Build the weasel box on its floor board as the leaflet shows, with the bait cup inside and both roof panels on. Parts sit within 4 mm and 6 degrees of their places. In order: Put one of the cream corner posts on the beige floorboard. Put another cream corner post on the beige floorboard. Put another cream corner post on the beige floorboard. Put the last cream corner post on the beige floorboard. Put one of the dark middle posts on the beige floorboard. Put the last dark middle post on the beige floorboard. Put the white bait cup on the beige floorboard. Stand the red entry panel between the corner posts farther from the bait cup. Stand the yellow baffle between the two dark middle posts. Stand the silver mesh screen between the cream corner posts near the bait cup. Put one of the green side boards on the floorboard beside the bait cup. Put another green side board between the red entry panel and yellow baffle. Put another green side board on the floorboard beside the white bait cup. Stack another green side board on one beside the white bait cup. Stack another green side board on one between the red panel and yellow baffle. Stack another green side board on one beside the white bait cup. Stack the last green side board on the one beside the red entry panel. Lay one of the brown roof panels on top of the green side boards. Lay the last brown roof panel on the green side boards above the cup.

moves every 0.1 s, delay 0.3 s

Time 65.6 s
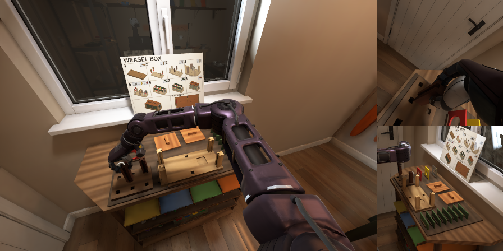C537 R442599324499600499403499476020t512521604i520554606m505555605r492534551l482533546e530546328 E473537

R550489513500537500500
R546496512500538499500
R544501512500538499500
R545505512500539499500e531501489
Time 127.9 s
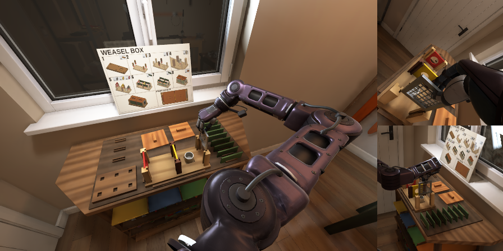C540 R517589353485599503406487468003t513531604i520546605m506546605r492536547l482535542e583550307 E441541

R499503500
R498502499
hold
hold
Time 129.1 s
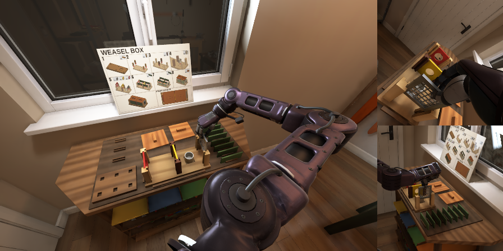C540 R517599353486599503406488468003t514531605i520547605m506546606r492536547l482535542e583550308 E441541

R499521499t500508498i499497499m499496498
R499512499t500503499i500499499m500499499
Rt500499500i500501500m500501500
Rt500497500i500503500m500503500
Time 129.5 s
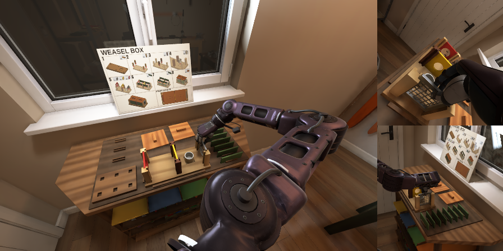C540 R517611353486599502406487467003t514531605i520547605m506546606r492536547l482535542e582553309 E441541

Rt500495500i500505500m500505500
Rt500494500i500506500m500507500r500500503l500499503
Rt499497500m500505500r500499503
Rm500502500r500498506l500498505
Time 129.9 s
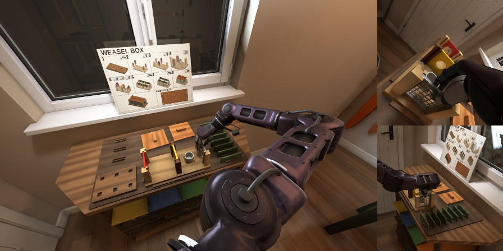C540 R517613353486599502406488467008t514528605i520549605m506548606r492536547l482535542e581554310 E441541

R499495500r500500503l500499502
R499488500r500500503l500500501
R500481504500503499500i499500500l501500501
R503477512499509497500r500500502l500500502
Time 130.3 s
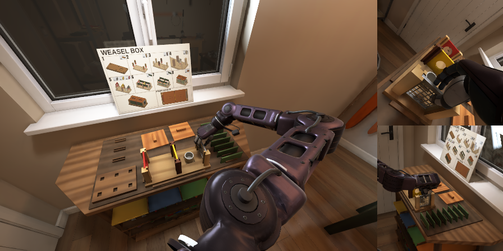C540 R517613353486599502406488467017t513524605i521554605m506554606r492534552l482533547e581553310 E441541

R505477520498517495500
R505479525497523493500r500500501l500500501
R505485526496523493500l501500501
R505492526496518495500r500499501
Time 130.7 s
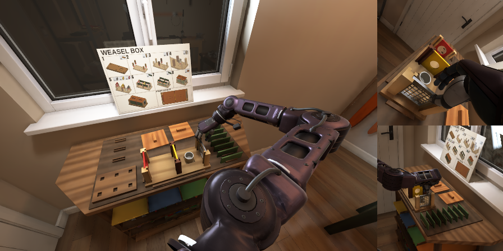C540 R518605356489599502404490475017t513524605i520554605m506554606r492535554l482533548e582552309 E441541

R504497520498512497500
R501499511l500500501
hold
hold
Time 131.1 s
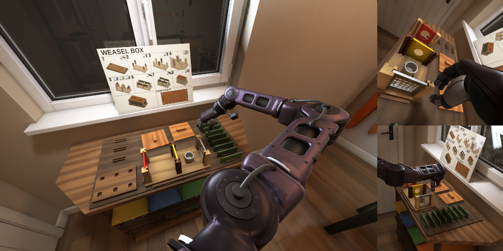C540 R521600367497600499400497503017t513524605i520554605m506554606r492534555l482533549e580547312 E441541

hold
hold
R499499499e500505500
Re500508500
Re500511500
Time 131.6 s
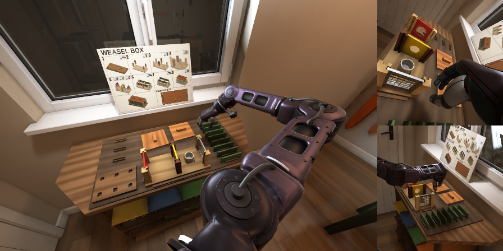C540 R521600369498600499400498506017t513524605i520554605m506554606r492534555l482533550e579547313 E441541

Re500513500
Re500516500
Re500517500
R499499500e499515501
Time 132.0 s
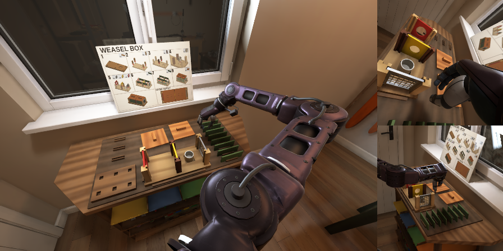C540 R521597369498600499400498506017t513524605i520554605m506554606r492534555l482533550e580547312 E441541

Re499516501
Re499517501
Re499516501
R499500499e498516502
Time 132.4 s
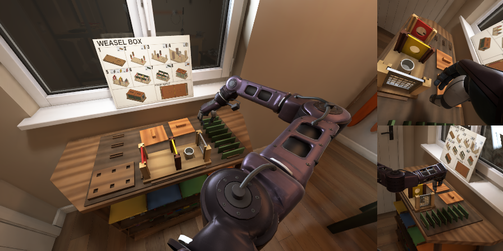C540 R521591369498600500400498506017t513524605i520554605m506554606r492534555l482533550e580546312 E441541

Re498516502
hold
R499500500e499507501
Re499505502
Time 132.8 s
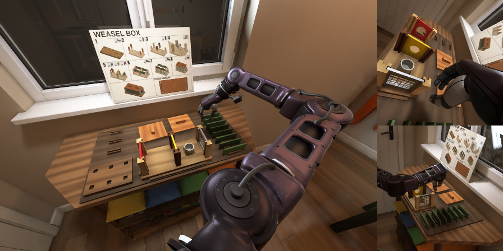C540 R521583369498600499400498506017t513524605i520554605m506554606r492534555l482533550e580544312 E441541

hold
hold
hold
hold
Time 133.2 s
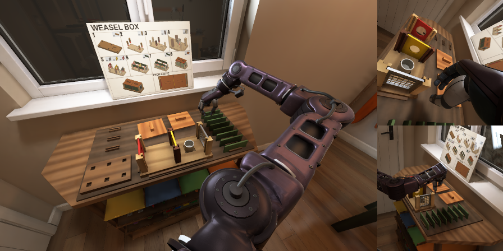C540 R522578369498600499400498506017t513524605i520554605m506554606r492534555l482533550e579544313 E441541

R501505511500509500500t500498500i500503500m500503500e498492501
R504511523500519500500e497489502
R507516534500528499500
R509517539500532500500
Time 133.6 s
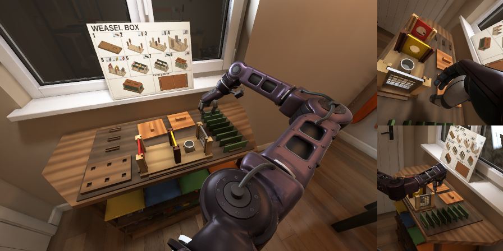C540 R521579369498600499400498507017t513524605i520554605m506554606r492534555l482533550e579544313 E441541

R510519542500534500500
R511521543501535500500
R512522543501536499500
R512522543501536499500
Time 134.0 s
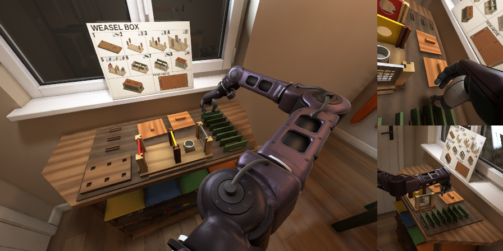C540 R525585383498600499410498543022t513523605i520557605m506557606r492534555l482533550e577541314 E441541

R512521544501535500500
R511521542501533500500
R510521535501525499500
R508520525501516499500
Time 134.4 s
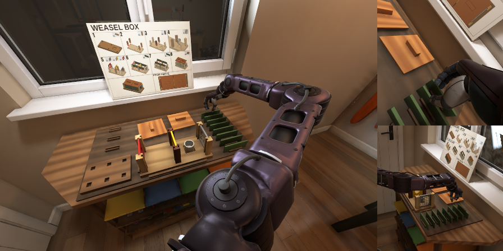C540 R531594400498600500441499580022t513522605i520557605m506557606r492534555l482533550e572540320 E441541

R504512513
R501505505501503500500
R500500500
hold
